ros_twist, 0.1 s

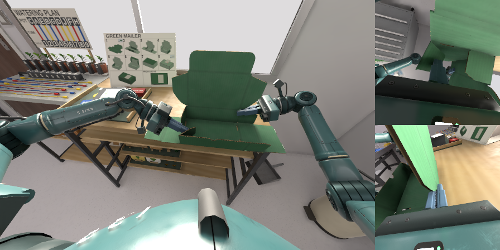R 547 -142 60, 0 95 -31, 100 0 0, 2. L 422 67 50, -1 -87 -50, 100 -1 -1, 0. Base. Head 8 43. Camera 111 12 369, 72 10 -68, 14 -99 0

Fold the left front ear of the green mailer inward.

right_twist: {linear: {x: 0.000, y: 0.000, z: 0.000}, angular: {x: 0.00, y: 0.00, z: 0.00}}
right_gripper: {position: 0.000}
left_twist: {linear: {x: -0.052, y: -0.056, z: -0.016}, angular: {x: 0.00, y: 0.00, z: 0.00}}
left_gripper: {position: 0.000}
cmd_vel: {linear: {x: 0.000, y: 0.000}, angular: {z: 0.00}}
head: {pan: 0.00, tilt: 0.00}
